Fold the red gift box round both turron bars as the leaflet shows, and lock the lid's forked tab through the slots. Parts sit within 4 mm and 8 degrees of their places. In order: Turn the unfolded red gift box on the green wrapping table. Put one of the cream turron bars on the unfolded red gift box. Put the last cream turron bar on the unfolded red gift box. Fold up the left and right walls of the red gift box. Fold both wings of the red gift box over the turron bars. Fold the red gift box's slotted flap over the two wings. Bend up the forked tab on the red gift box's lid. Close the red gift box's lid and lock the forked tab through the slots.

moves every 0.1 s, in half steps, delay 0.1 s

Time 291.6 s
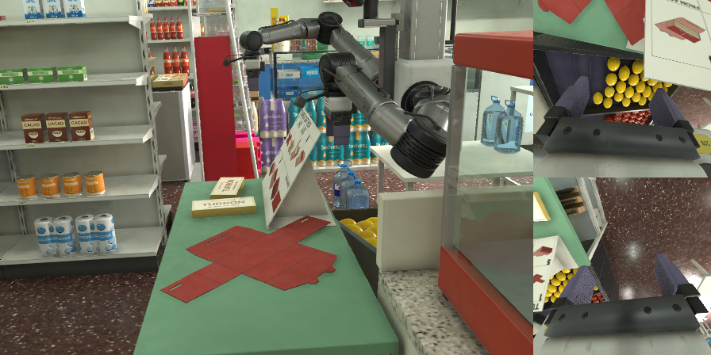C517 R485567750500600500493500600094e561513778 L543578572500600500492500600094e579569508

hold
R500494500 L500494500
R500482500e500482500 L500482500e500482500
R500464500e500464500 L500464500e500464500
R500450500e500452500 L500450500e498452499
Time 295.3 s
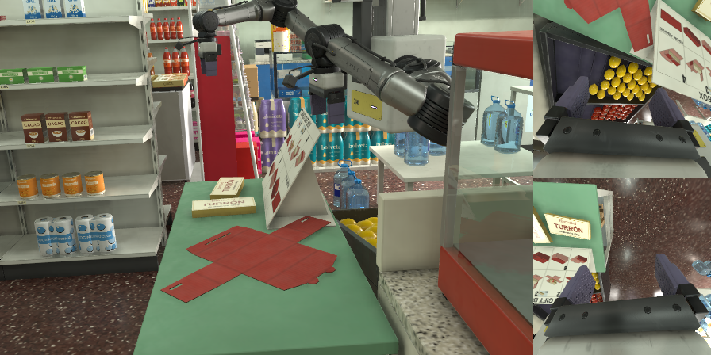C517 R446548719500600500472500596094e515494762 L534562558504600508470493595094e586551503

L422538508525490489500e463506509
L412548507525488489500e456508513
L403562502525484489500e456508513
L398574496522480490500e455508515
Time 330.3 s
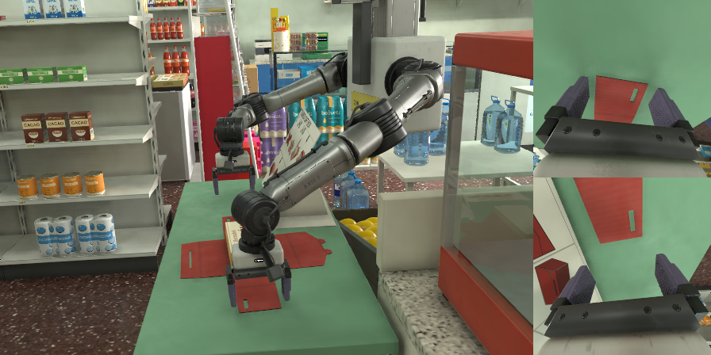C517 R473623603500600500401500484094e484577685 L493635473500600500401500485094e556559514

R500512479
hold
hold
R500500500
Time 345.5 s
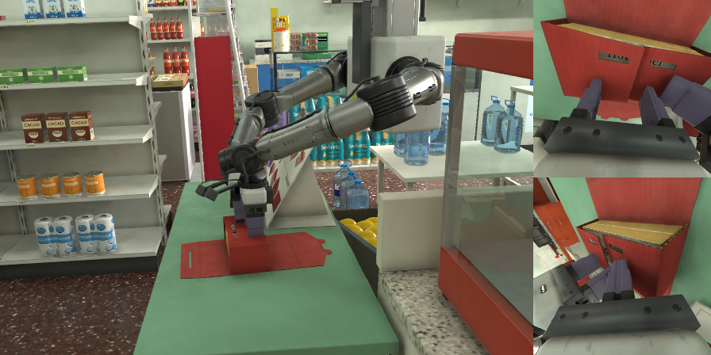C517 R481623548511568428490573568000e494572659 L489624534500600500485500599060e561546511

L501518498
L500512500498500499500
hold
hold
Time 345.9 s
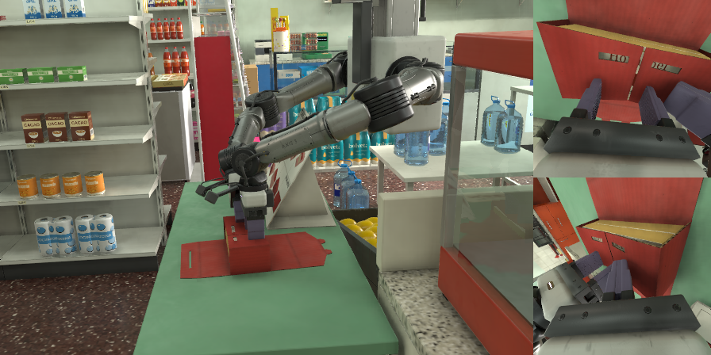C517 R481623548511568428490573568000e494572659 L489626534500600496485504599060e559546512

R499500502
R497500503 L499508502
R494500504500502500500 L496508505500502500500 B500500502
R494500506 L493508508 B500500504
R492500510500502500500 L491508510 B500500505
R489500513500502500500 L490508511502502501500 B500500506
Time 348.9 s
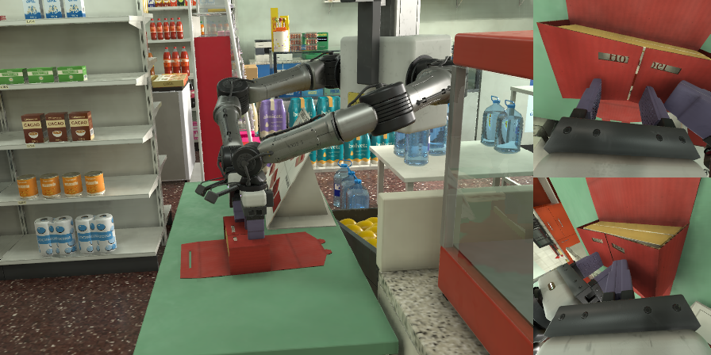C517 R481623548510568428490573567000e471560657 L489626534500600496486504599060e564552526

R463500543501510498500e482490542 L456508545502510501500 B500500526
R464500545501510498500e482494542 L456508545500510500500 B500500526
R464500545500510500500e482496542 L457508543500510500500 B500500526
R465500543499510502500e483498541 L457508543502510501500 B500500525
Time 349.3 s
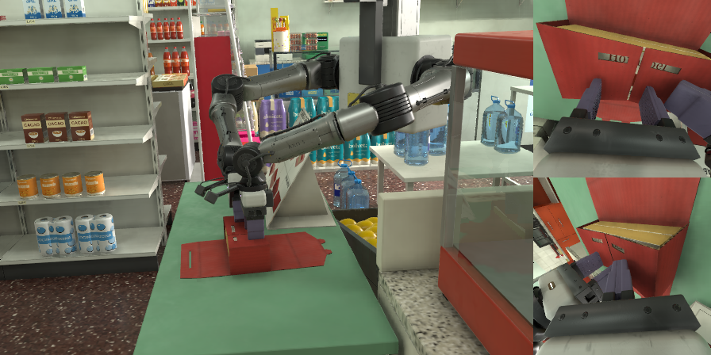C517 R481623548511568428491573567000e466557656 L489626534501600496486504599060e565552530

R465500541500510500500 L459508541502510501500 B500500524
R466500539500510500500 L459508541501510503500 B500500524
R464500539500510500500 L460508539500510500500 B500500523
R468502540500508500500 L462508538500510500500 B500500523
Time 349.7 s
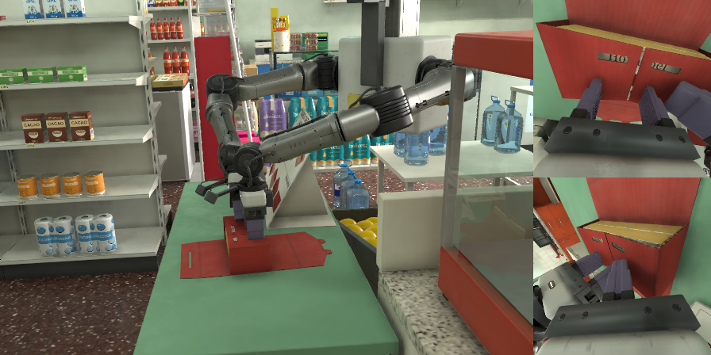C517 R481623548511568427490573567000e462558655 L489626534500600496486504599060e566555535

R469502538500508500500 L462508538502508501500 B500500522
R470500534500508500500e488500536 L463508536502508501500 B500500521
R472500535500508500500e488496536 L465508535502508501500 B500500520
R470500532500508500500 L466508533500508500500 B500500519
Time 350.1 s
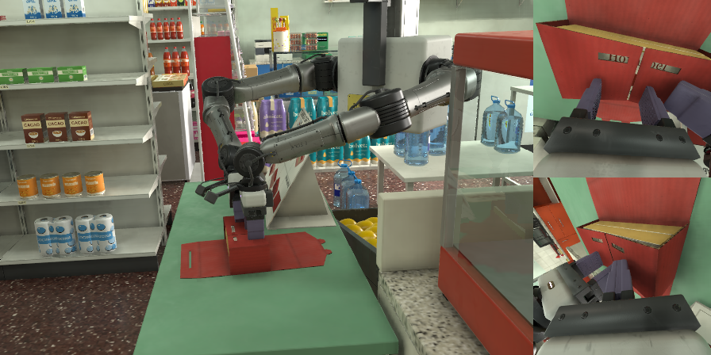C517 R481623548511568427490573567000e459559655 L489626534501600496485504599060e566557540

R473502531502508501500 L469508532499508502500 B500500518
R476500528500506500500 L471508531501508503500 B500500517
R476500528500506500500 L472508529502506501500 B500500516
R479502527500506500500 L475508525502506501500 B500500515
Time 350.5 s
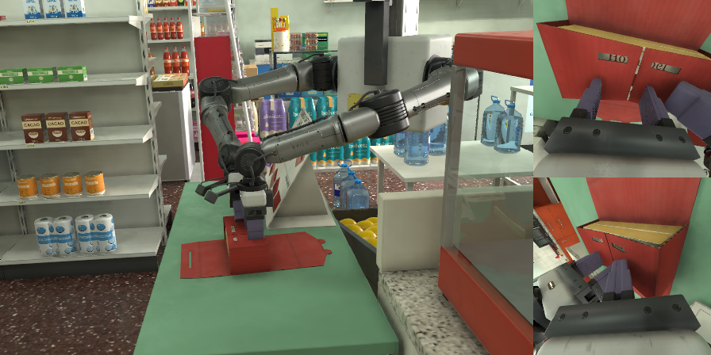C517 R481623548511568428490573567000e457559655 L489626534500600496486504599060e567558545

R482500524500506500500 L475508524502506501500 B500500514
R483500520500506500500 L478508522 B500500512
R484500518 L481508519500504500500 B500500511
R484500516500504500500 L484508518500504500500 B500500509
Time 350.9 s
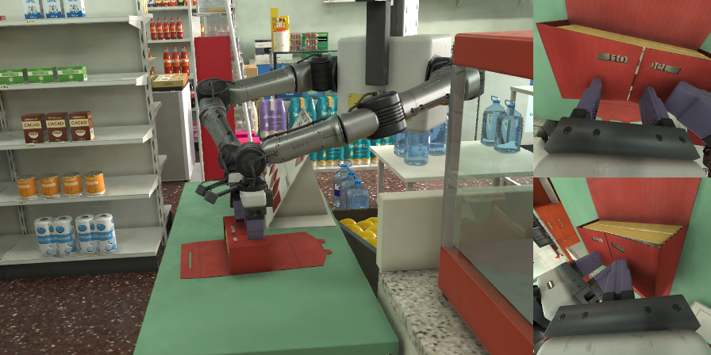C517 R481623548511568427490573567000e455560655 L489626534500600496485504599060e566559549

R487500515 L487508515 B500500508
R490500511500502500500 L489508513502504501500 B500500507
R492502510500502500500 L490508511 B500500506
hold
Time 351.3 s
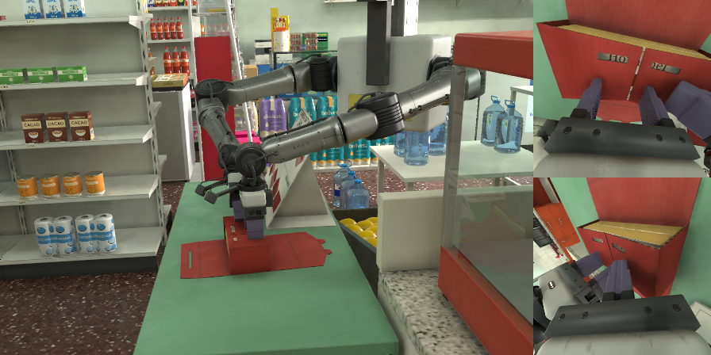C517 R481623548511568427490573567000e454561654 L489626534501600496485504599060e566560552

R499502504 L496508505 B500500502
hold
hold
R499500502
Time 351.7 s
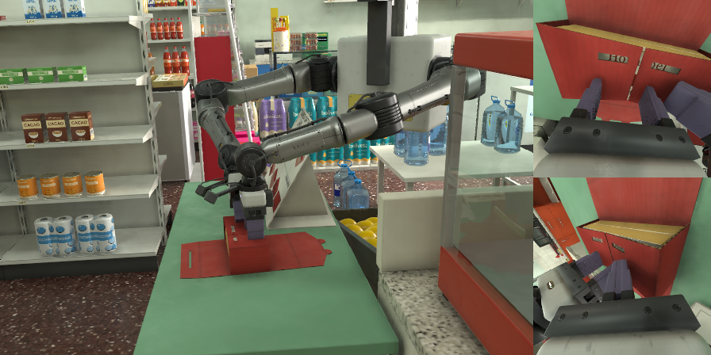C517 R481623548511568427490573567000e454561654 L489626534501600496485504599060e566560553

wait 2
R489488509502500501500 L499506502500500500500
R472480516506500502500 L499510502
R441486521520500504500e494448500
R415500516534500505521e499460489 L500510500502500501495
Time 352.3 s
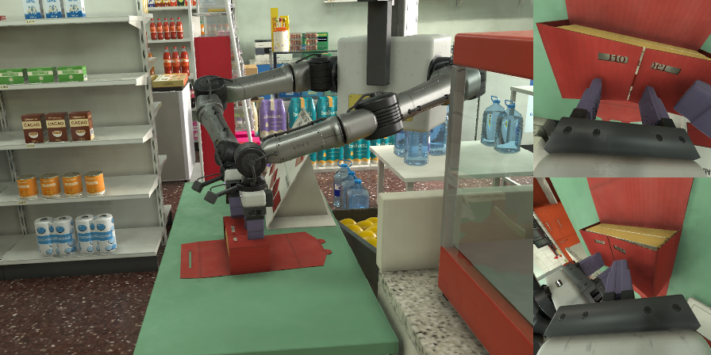C517 R477621550510570429489571569000e453558656 L489626534501600496485504599060e566560553

R394508514544500506500e505470478
R382514519553500507500 L501510498500500500500
R382522514556500508500 L501510498500500500505
R392530509556500508500
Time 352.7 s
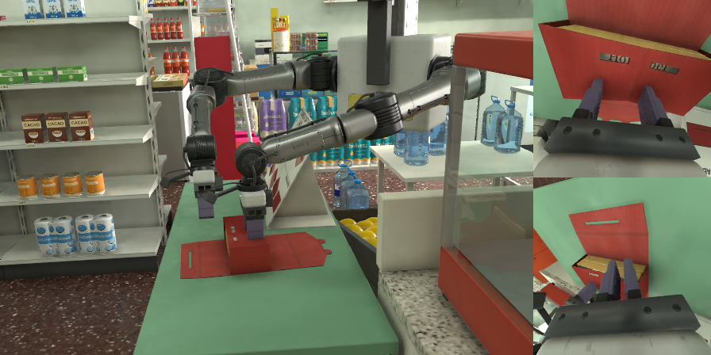C517 R455623554506590456487544589014e454551651 L489626534501600496485504599056e566560553

R412536505551500506500
R437536499540500507500
R455538496532500506500
R461540496529500507500
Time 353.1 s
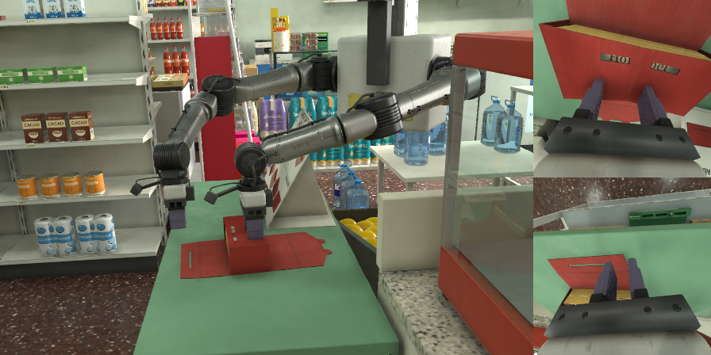C517 R438629554503599487485513598021e462556635 L489626534501600496485504599055e566560553

R473542498523502506500
R490542499
R499536502
R499520502501500503500 L500510500500500500515
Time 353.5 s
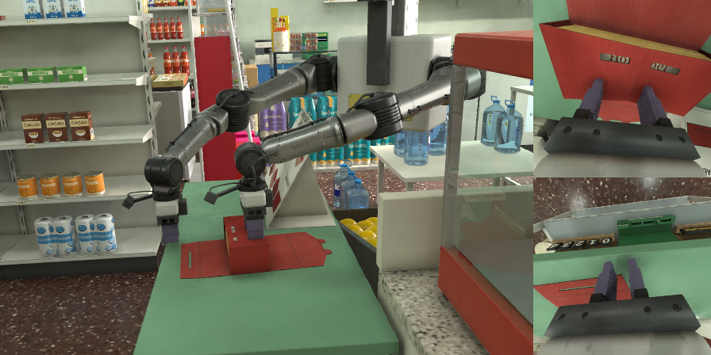C517 R434637553501600499485501599021e473565621 L489626533501600496485504599055e566560553

hold
hold
L501510503502500501494
L500510506
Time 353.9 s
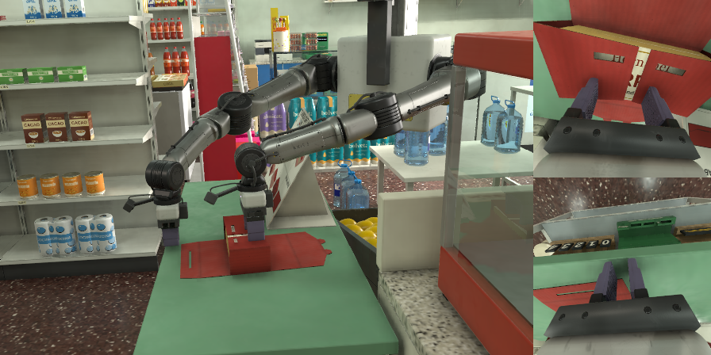C517 R434639553500600500485500599021e475567619 L489626533501600496485504599069e566561553

hold
hold
hold
hold
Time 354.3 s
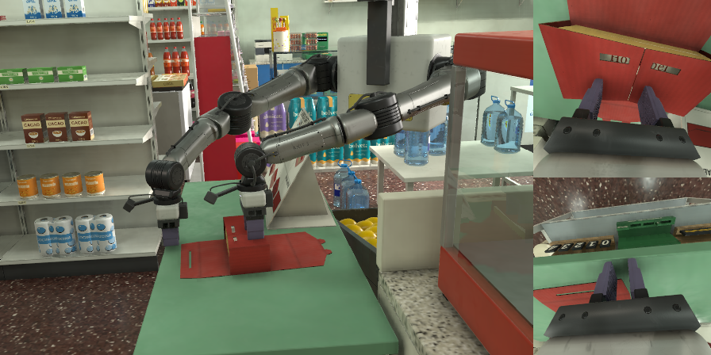C517 R434639553500600500485500599021e474567620 L489626533501600496485504599055e566560553

R503508503 L501512503
R505512504 L501514503
R511512506
R513504504
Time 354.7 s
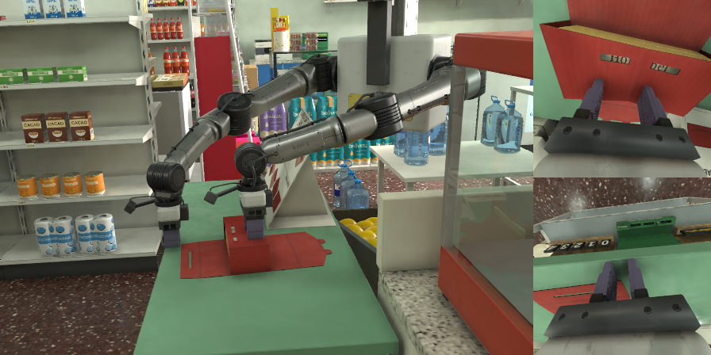C517 R434640554500600500485500599021e474567620 L489626533501600496485504599055e566560553

R511498504
R510496501
R510494503
R508492502
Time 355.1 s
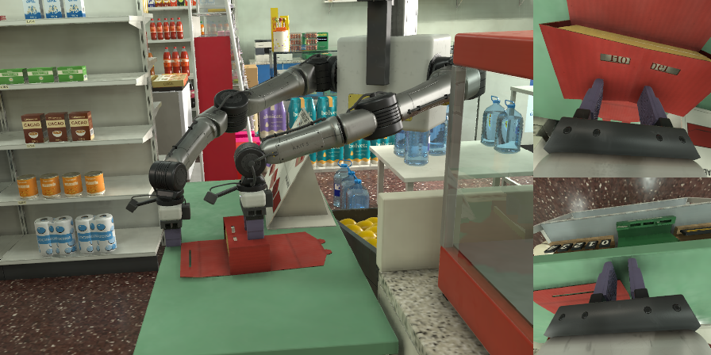C517 R435639554499600500486500599021e472566622 L489626533501600496485504599055e566560553

R502498501
R496504499
R496510501
R497512501
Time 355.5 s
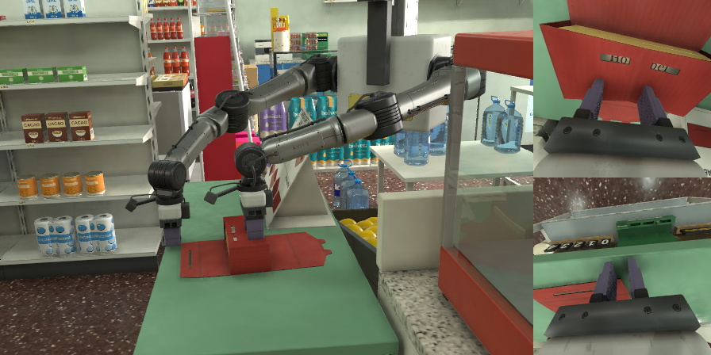C517 R435639554500600500486500599021e473566622 L489626533501600496485504599055e566561553

R506510502
R512502502
hold
R508498502
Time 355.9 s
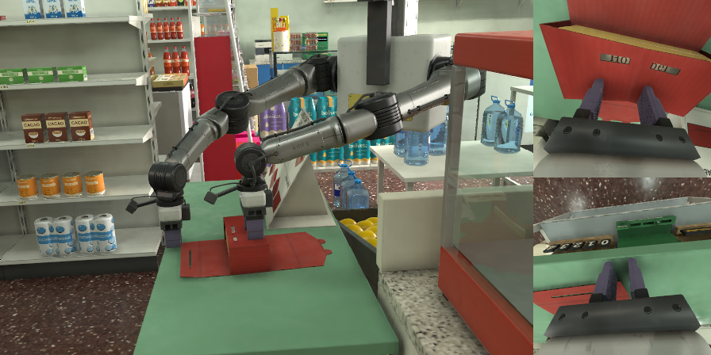C517 R435640554499600500486500599021e473567622 L489626533501600496485504599055e566561553

R508492502
R510482503e487476506
R511472504
R516462503
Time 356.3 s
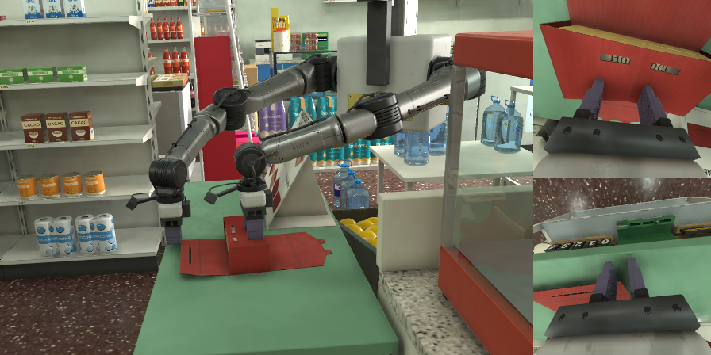C517 R435637554499600500486500599021e471564623 L489626533501600496485504599055e566561553

R522456505
R526454504
R534456507495498496500
R540460507489498496500
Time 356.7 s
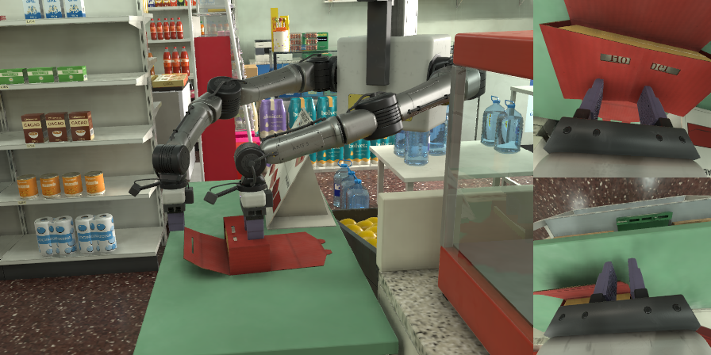C517 R439628554499600499486501599021e467556627 L489626533501600496485504599055e566561553

R547470509477498494500
R554478509465498493500e458472579
R558482510458500493500e460480584
R560484509456500492500e467488582
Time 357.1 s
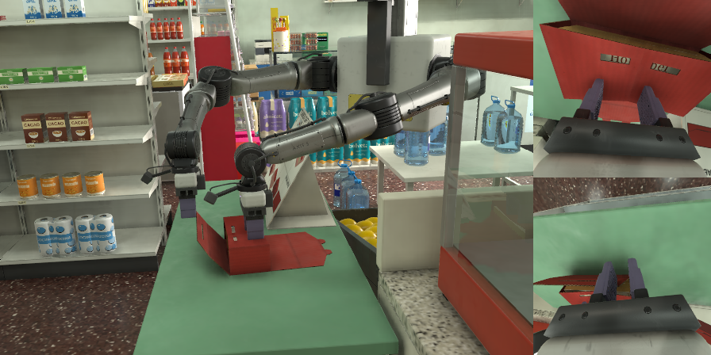C517 R447621555502598479485521597021e459549639 L489626533501600496485504599055e566561553

R564486510458500493500
R564488510460498493500
R560496509466498493500
R552502509470500495500
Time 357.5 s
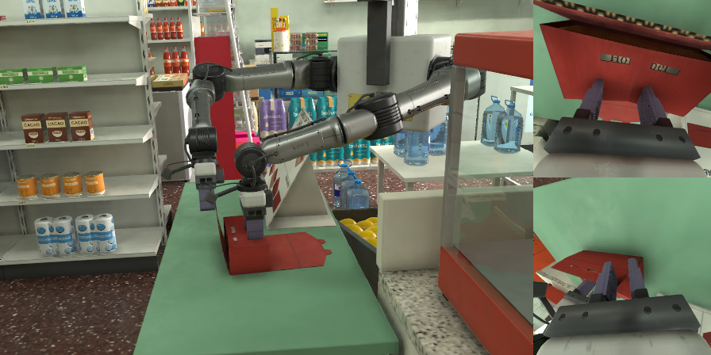C517 R460618557507588452487548587021e453548654 L489626533501600496485504599055e566561553

R544510506474500496500
R538518506478498495500
R532526504482498496500
R523530506486500498500
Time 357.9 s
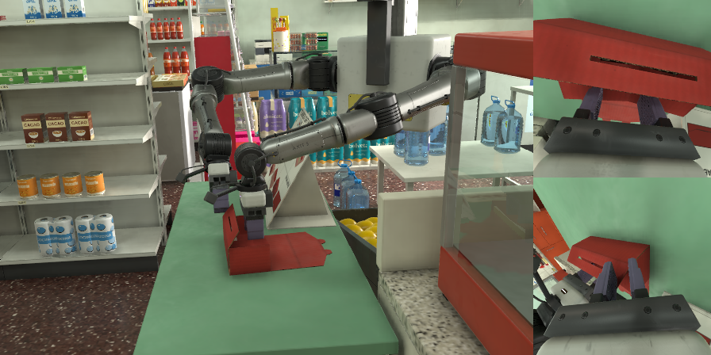C517 R468620558509577437489563577021e452551661 L489626533501600496485504599055e566561553

R513530504
R508530502
R502524501e502508492
R499518502e502504494
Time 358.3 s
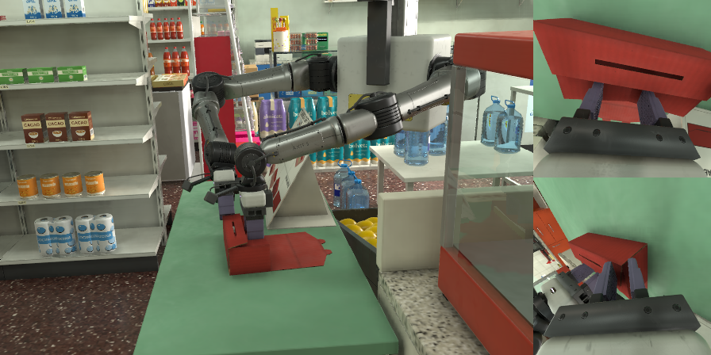C517 R470625558510574434489567573021e452556662 L489626533501600496485504599055e566561553

R497512501e501502496
Re501502496
R500510500502500501500
hold
hold
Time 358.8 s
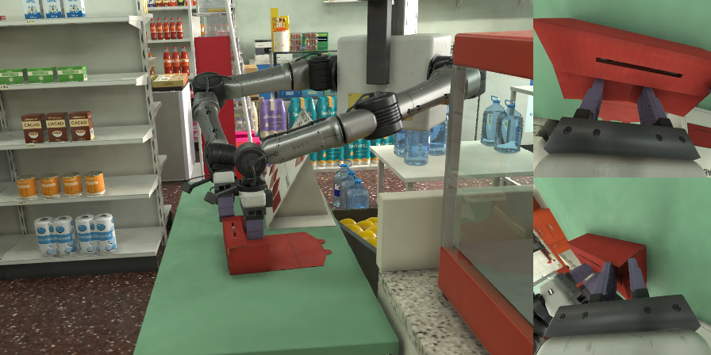C517 R470625558510573433489568573022e452556662 L489626533501600496485504599055e566560553

R503510497502498501500 L505514497 B500500498
R510510489502496501500 L513514492502498501500 B500500494
R517510480504496501500 L520514485502496501500 B500500489
R521510473504494499500 L528514480502494501500 B500500485
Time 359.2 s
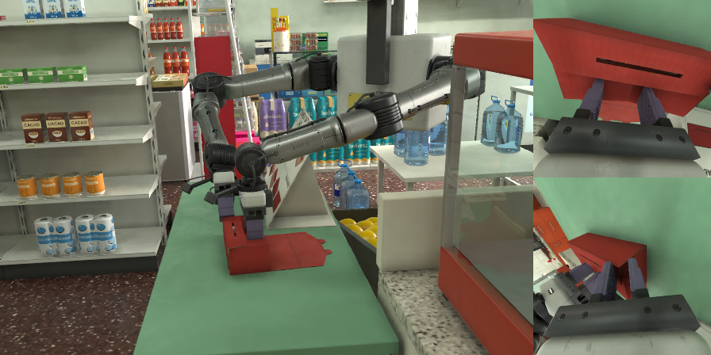C517 R470625558510573433489568572021e452556662 L489626533501600496485504599055e566560552

R525510468504492499500 L533514475502492501500 B500500482
R528510465502492501500 L536514472502492501500 B500500480
R531510464502492501500e511500453 L539514471502492501500 B500500479
R529510463504492501500e512498451 L537514470502492501500 B500500479
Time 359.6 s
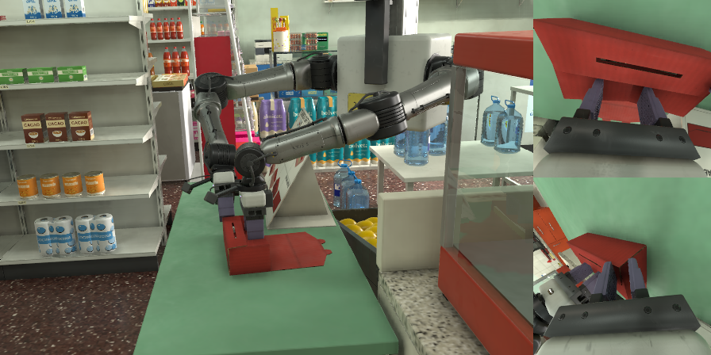C517 R470625558510573433489568572022e454557662 L489626533501600496485504599055e567559547

R528510465504492501500e512498451 L536514472502492501500 B500500480
R525510468502494501500e511504459 L533514475502492501500 B500500482
R521510473502494501500 L528514480 B500500484
R517510480 L522514484502496501500 B500500488
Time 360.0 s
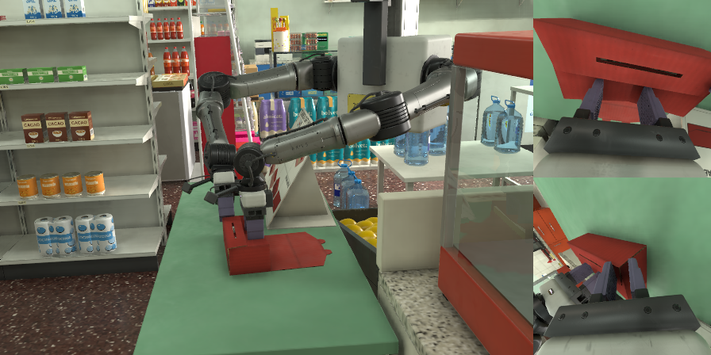C517 R470625558510573433489568572022e456556663 L489626533501600496485504599054e567558541

R510510489504496501500 L513514492 B500500492
hold
hold
R501502503500500500500 L501502503500500500500
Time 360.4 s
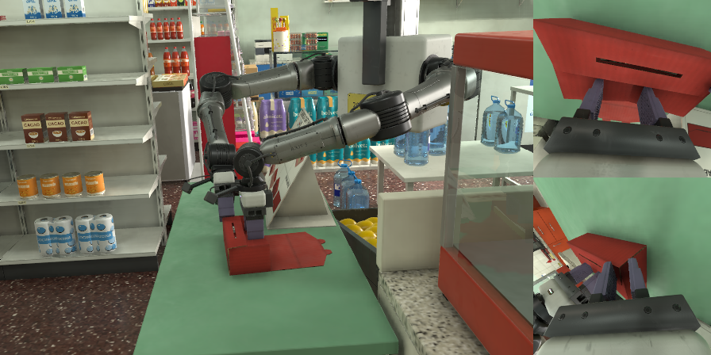C517 R470625558510573433489568572022e457556663 L489626533501600496485504599054e567558539

R501506503 L501504503
R499510502
R499512502 L504488501
L511470506502500501460
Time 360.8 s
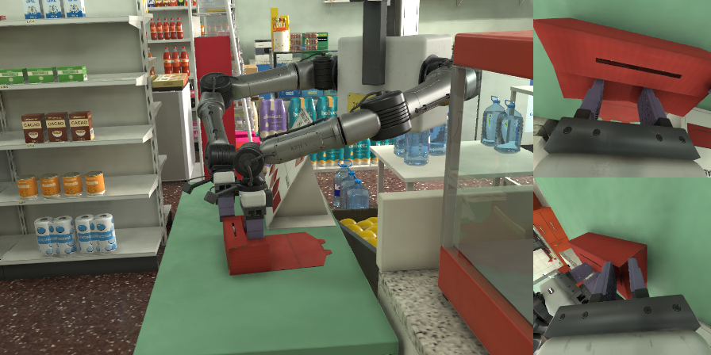C517 R470625558510573432489569572022e457557663 L489626533501600495485505599054e567558539

L541468517502500501460
L574484532502500501460
L599498545504500499460e577474439
L609506552504500499460e584476443
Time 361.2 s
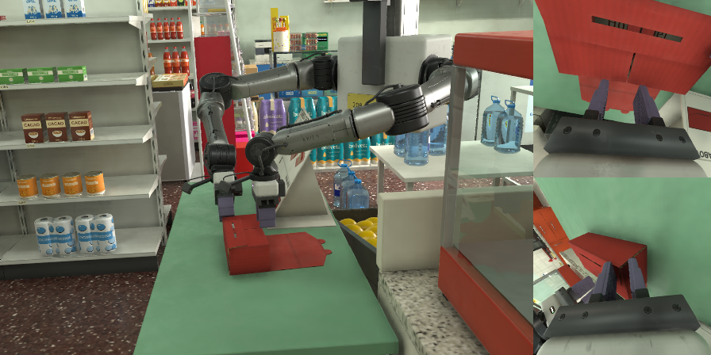C517 R470625558510572432489569572022e457557663 L499621538500600496485504599036e575553532

L614510552504500499500e584486449
L614516550504500499500e577496458
L615528542504500499500e575502463
L610542532
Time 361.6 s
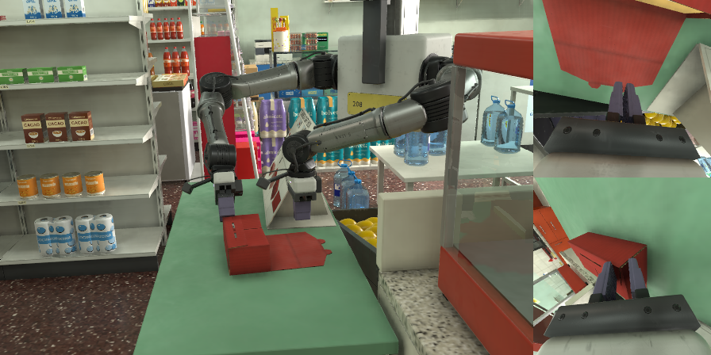C517 R470625558510572432489569571022e457557663 L521623548499600499485501599000e591550521

L594556520
L569564514503500499500
L539560509
L516544503
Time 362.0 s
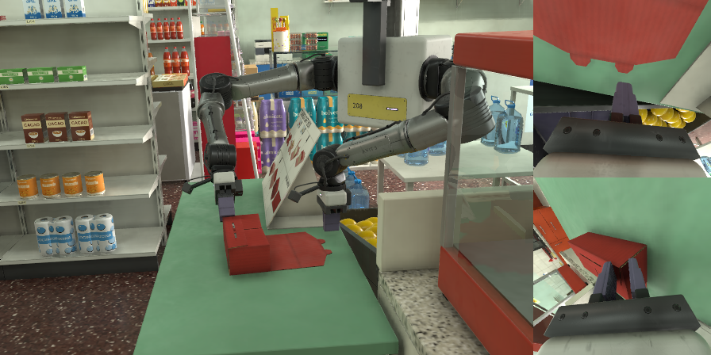C517 R470625558510572432489569571022e457557663 L538635552500600500485500599000e603554517

L502524501
L500510500
hold
hold
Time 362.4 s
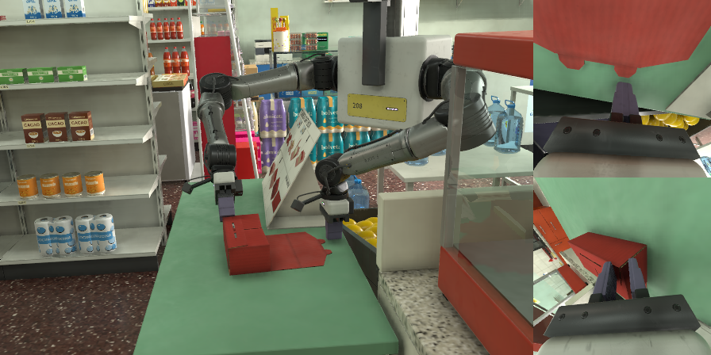C517 R470625558510572432489569571022e457557663 L539639552500600500485500599000e604558517

R501512503 L500506500
R503514503 L496512499
L490512499
R506514502 L487504500
L489500501
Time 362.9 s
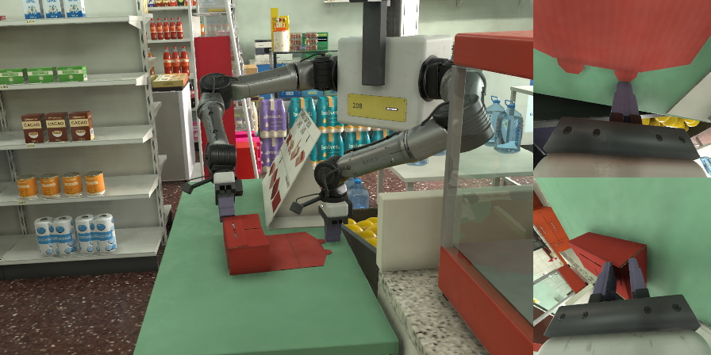C517 R470625558510572432489569571022e457557664 L538640552500600500485500599000e603559517

L491496501
L491490501
L494486500500500500500
R503514503 L499488502501500490500
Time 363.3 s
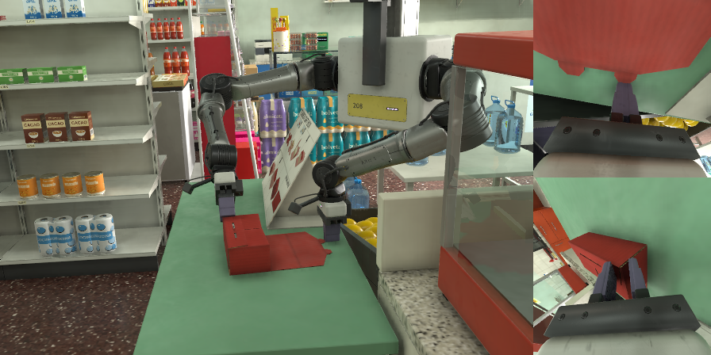C517 R471625558510572431489569571022e457557664 L538640552501600500485500599000e602559518

R501514503 L506494502504500476500
L510502503506500468500
L510506503504500468500e458500518
L504504501504500468500e451500522
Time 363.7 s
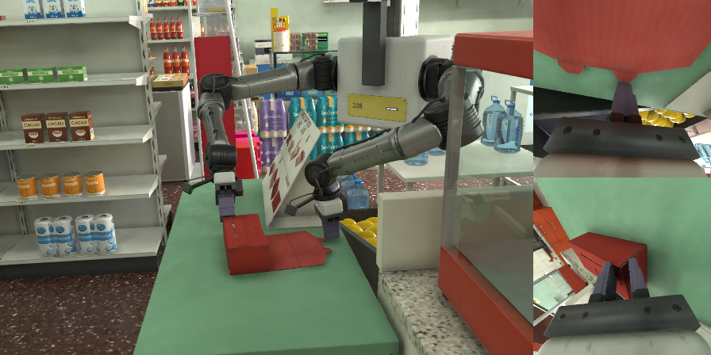C517 R471625558510572431489569571023e457557664 L538638552515599502485500599000e598558519

R501516503 L496498501504500468500
R503516503 L490496499504500480500
R505516504 L485498499
R508516502 L484498497500500500500
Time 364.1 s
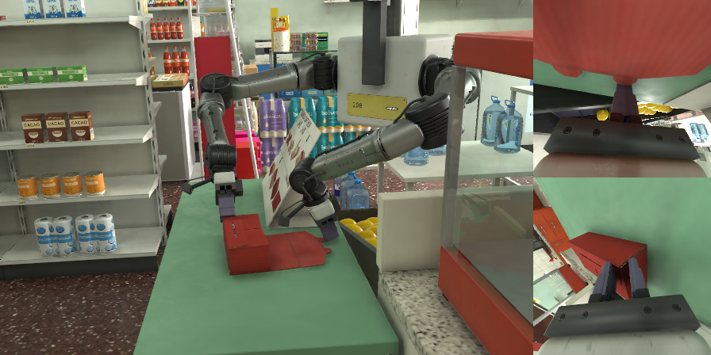C517 R471625558510572431489569571023e457557663 L538639552535593506485500599000e589559523

R510516503 L480496498
R510516503 L478494497
L481492500
R507516504 L487492500
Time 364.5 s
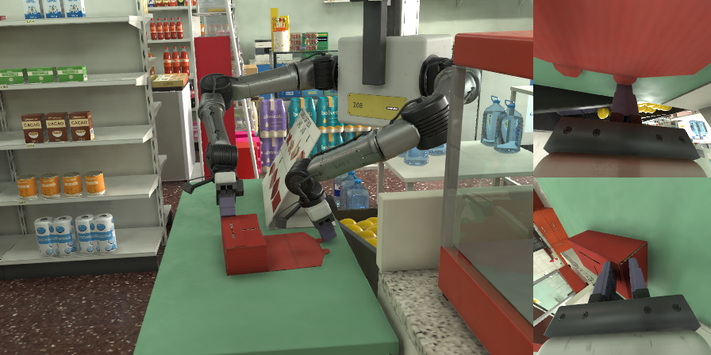C517 R471625558509572431489569571023e457558664 L536638552537593506485500599000e588559524

R505516504 L487490502
R501514503 L483490501
R499514502 L481492500
L477494501
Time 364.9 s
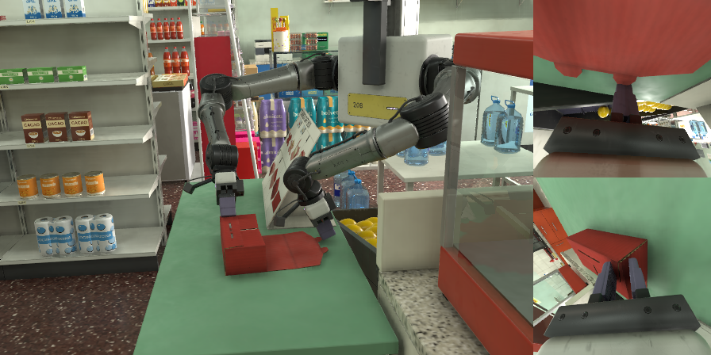C517 R471625558510572431489570571023e457557664 L535637552537593506485500599000e587558524

R503514503 L477496501
L477500499
R505512504 L479506500
R506512502 L481508500
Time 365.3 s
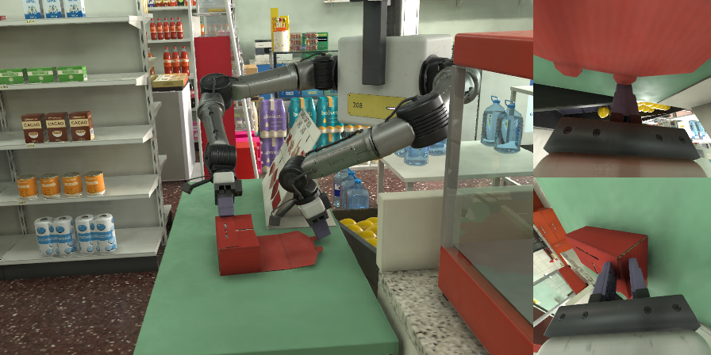C517 R470625558509572431489569571023e457557664 L532637551537593506485500599000e585559525

L485508501
L491506501
L491500501500500506500
L496494501498500518500
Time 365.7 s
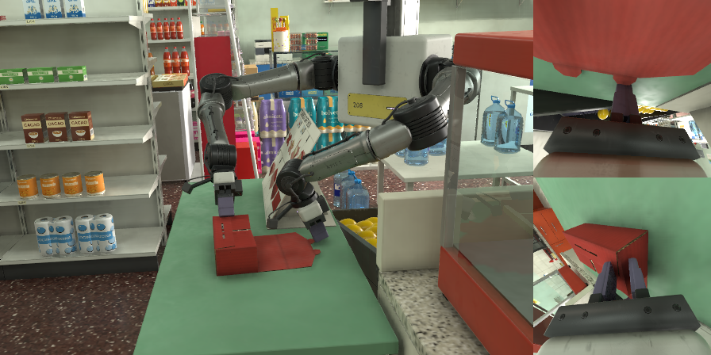C517 R470625558509572431489569571022e457557664 L531638551537593506485500599000e584560526

L502488501495500530500
L510490501495500536500
L518496504495500536500
L524508504495500534500e555490474
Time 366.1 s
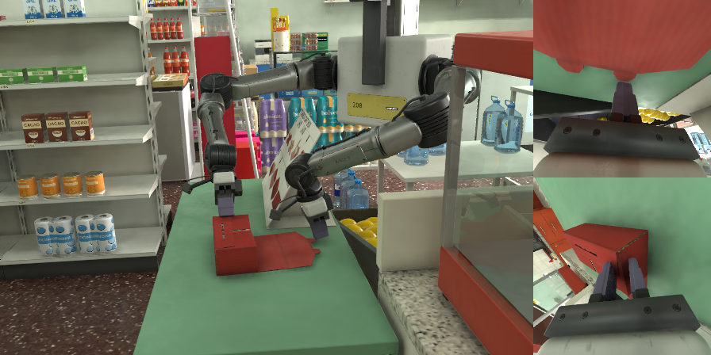C517 R470625558510572432489569571022e457557664 L531637551521598503485500599000e590558522

L520514504496500530500e549500480
L514512502500500521500e533504488
Le515500494
hold
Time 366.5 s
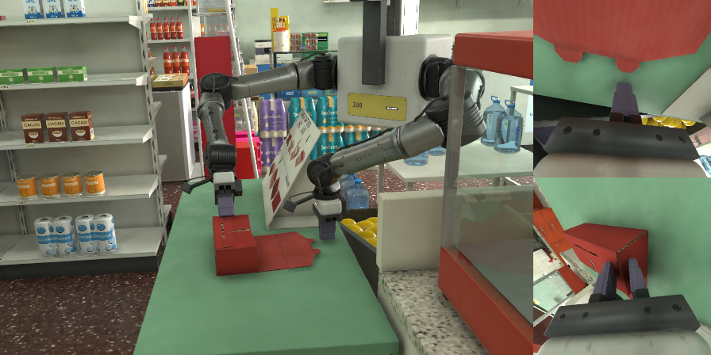C517 R470625558510572432489569571022e457557663 L535639552501600500485500599000e600557518

hold
hold
hold
L504502501
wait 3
R506514502 L498500499501502485500
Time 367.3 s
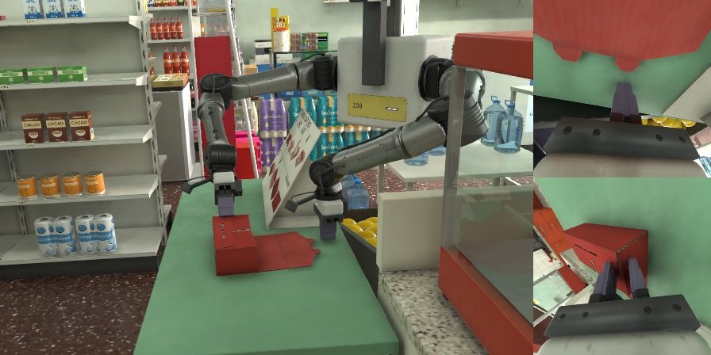C517 R470625558510572432489569571022e457557664 L535639552500600500485500599000e601557518

R506516502 L495500496502504473500
R506518502 L489500496505502466500
R506520502 L492502498505500466500
L494500500505500466500
